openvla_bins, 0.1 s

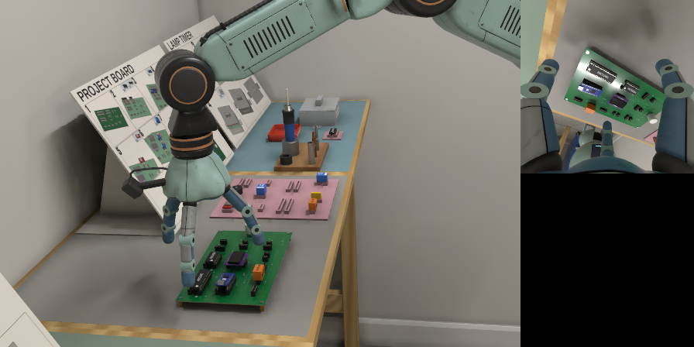R -81 110 962, 8 93 35, 20 -36 91, 142, tips 0 -81 147, 71 41 147, -71 41 147. Camera 1354, -8 -93 -36

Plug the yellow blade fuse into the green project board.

132 125 134 128 131 129 247 128 135 129 122 125 128 134 125 128
